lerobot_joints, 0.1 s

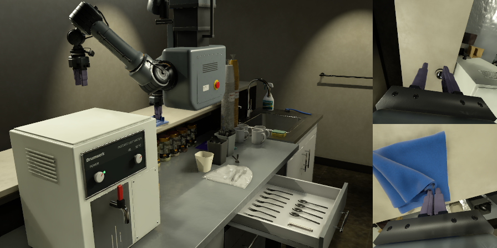R joints 115 34 -120 133 -65 5 12, 344 -154 1180, 0 -1 -100, -14 -99 1, 6. L joints 153 39 -135 107 -80 44 -131, 443 289 1432, 0 0 -100, -100 6 0, 36. Torso joints 632. Base. Camera -846 1318 1667, 54 -80 -27, -83 -56 -2
{"right_j1.pos": 114.6, "right_j2.pos": 33.7, "right_j3.pos": -120.0, "right_j4.pos": 132.7, "right_j5.pos": -65.4, "right_j6.pos": 4.6, "right_j7.pos": 12.4, "right_grip.pos": 7, "left_j1.pos": 153.1, "left_j2.pos": 39.0, "left_j3.pos": -135.2, "left_j4.pos": 106.5, "left_j5.pos": -80.0, "left_j6.pos": 43.5, "left_j7.pos": -131.3, "left_grip.pos": 38, "t1.pos": 631.7, "forward.pos": 0.0, "left.pos": 0.0, "turn_left.pos": 0.0}

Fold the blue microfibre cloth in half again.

{"right_j1.pos": 114.6, "right_j2.pos": 34.4, "right_j3.pos": -120.3, "right_j4.pos": 133.0, "right_j5.pos": -65.4, "right_j6.pos": 4.3, "right_j7.pos": 11.5, "right_grip.pos": 4, "left_j1.pos": 153.1, "left_j2.pos": 39.0, "left_j3.pos": -135.1, "left_j4.pos": 106.5, "left_j5.pos": -80.0, "left_j6.pos": 43.5, "left_j7.pos": -131.2, "left_grip.pos": 38, "t1.pos": 631.6, "forward.pos": -0.1, "left.pos": 0.0, "turn_left.pos": 0.0}
